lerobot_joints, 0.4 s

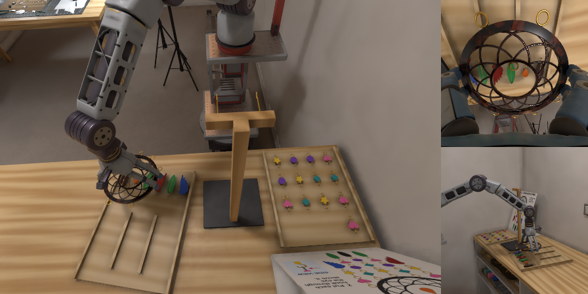R joints 33 61 66 0 53 69, 823 -387 920, 0 0 -100, -20 -98 0, 126, tips 19 -89 137, 18 88 137, -18 89 137, -18 -90 136. Torso joints 513. Base. Camera 1145 -105 1551, -56 1 -83, 6 100 -2
{"j1.pos": 32.8, "j2.pos": 60.8, "j3.pos": 66.2, "j4.pos": 0.0, "j5.pos": 52.9, "j6.pos": 68.5, "grip.pos": 100, "thumb_x.pos": 18.8, "thumb_y.pos": -88.5, "thumb_z.pos": 136.5, "index_x.pos": 18.4, "index_y.pos": 88.3, "index_z.pos": 137.0, "middle_x.pos": -18.4, "middle_y.pos": 88.8, "middle_z.pos": 136.7, "ring_x.pos": -18.4, "ring_y.pos": -89.9, "ring_z.pos": 136.1, "t1.pos": 513.3, "forward.pos": 0.0, "left.pos": 0.0, "turn_left.pos": 0.0}

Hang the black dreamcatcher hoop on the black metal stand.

{"j1.pos": 32.2, "j2.pos": 57.8, "j3.pos": 71.7, "j4.pos": 0.2, "j5.pos": 46.7, "j6.pos": 70.7, "grip.pos": 100, "thumb_x.pos": 17.3, "thumb_y.pos": -77.6, "thumb_z.pos": 142.1, "index_x.pos": 19.4, "index_y.pos": 68.3, "index_z.pos": 146.0, "middle_x.pos": -17.4, "middle_y.pos": 71.8, "middle_z.pos": 144.7, "ring_x.pos": -17.4, "ring_y.pos": -68.9, "ring_z.pos": 145.1, "t1.pos": 513.4, "forward.pos": -0.4, "left.pos": 0.0, "turn_left.pos": 0.0}
